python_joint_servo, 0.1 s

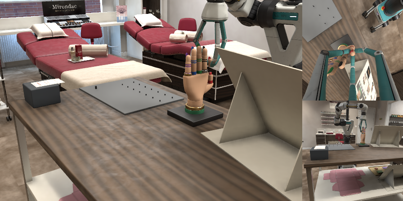R joints 127 6 -122 61 -51 86 107, 617 46 1041, -1 -5 -100, -45 89 -4, 13, tips 0 -13 198, 12 6 198, -10 6 198. Torso joints 280. Base. Camera 1451 761 1285, -59 -74 -33, -78 63 -2
arm.servo_j([2.214, 0.102, -2.138, 1.063, -0.882, 1.501, 1.869])
arm.gripper.move(0.013)
arm.move_thumb(0.000, -0.013, 0.198)
arm.move_index(0.012, 0.006, 0.198)
arm.move_middle(-0.010, 0.006, 0.198)
torso.move(0.280)
base.move(0.000, 0.000, 0.000)

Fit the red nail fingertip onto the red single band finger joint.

arm.servo_j([2.202, 0.104, -2.142, 1.073, -0.887, 1.485, 1.884])
arm.gripper.move(0.000)
arm.move_thumb(0.000, -0.007, 0.196)
arm.move_index(0.003, 0.000, 0.194)
arm.move_middle(-0.003, 0.002, 0.196)
